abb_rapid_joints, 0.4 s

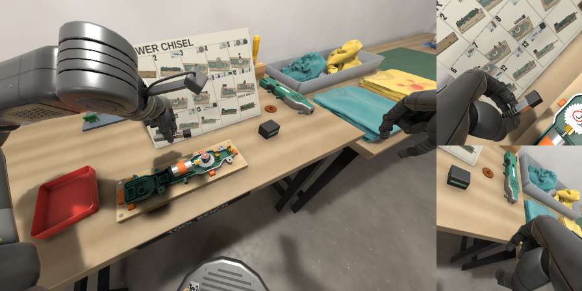R joints 109 68 -59 125 -95 96 -139, 433 -274 154, 2 -9 -100, 98 20 0, 18, tips 15 24 124, 15 70 125, 6 43 74, -10 41 66, -22 39 59. L joints 121 52 -78 133 80 -109 96, 416 200 117, 0 0 -100, -93 -36 0, 6, tips 15 -37 124, 24 -58 125, 6 -58 125, -10 -42 56, -22 -42 51. Torso joints 162. Base. Head 11 37. Camera 176 17 377, 65 16 -75, 19 -98 -4
T_ROB_R: MoveAbsJ [108.9,68.3,-58.7,125.4,-95.0,96.5,-138.7], vmax, fine, tool0;
T_ROB_R: g_MoveTo 17.7;
T_ROB_R: Set_thumb [15.1,24.1,124.2];
T_ROB_R: Set_index [15.4,70.3,124.9];
T_ROB_R: Set_middle [6.2,43.3,74.0];
T_ROB_R: Set_ring [-10.1,40.5,65.8];
T_ROB_R: Set_little [-21.6,39.0,59.2];
T_ROB_L: MoveAbsJ [120.5,52.0,-77.7,133.1,80.4,-108.6,96.0], vmax, fine, tool0;
T_ROB_L: g_MoveTo 6.2;
T_ROB_L: Set_thumb [15.3,-36.6,124.2];
T_ROB_L: Set_index [23.5,-58.0,124.9];
T_ROB_L: Set_middle [5.5,-57.6,125.0];
T_ROB_L: Set_ring [-9.8,-42.3,56.1];
T_ROB_L: Set_little [-22.0,-41.9,51.2];
Set_torso [161.8];
Set_base [0.0,0.0,0.0];
Set_head [11.4,37.2];

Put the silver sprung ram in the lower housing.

T_ROB_R: MoveAbsJ [108.8,68.4,-58.7,125.5,-95.0,96.4,-138.6], vmax, fine, tool0;
T_ROB_R: g_MoveTo 17.3;
T_ROB_R: Set_thumb [14.5,23.9,124.2];
T_ROB_R: Set_index [15.3,70.0,124.9];
T_ROB_R: Set_middle [6.1,43.8,73.8];
T_ROB_R: Set_ring [-10.1,40.7,65.0];
T_ROB_R: Set_little [-21.6,39.2,58.5];
T_ROB_L: MoveAbsJ [132.6,28.9,-97.1,121.6,86.2,-102.2,119.1], vmax, fine, tool0;
T_ROB_L: g_MoveTo 0.0;
T_ROB_L: Set_thumb [18.1,-60.3,114.3];
T_ROB_L: Set_index [21.5,-46.3,120.2];
T_ROB_L: Set_middle [5.1,-46.0,119.2];
T_ROB_L: Set_ring [-9.9,-42.4,55.8];
T_ROB_L: Set_little [-21.4,-41.1,51.6];
Set_base [-0.1,0.0,0.0];
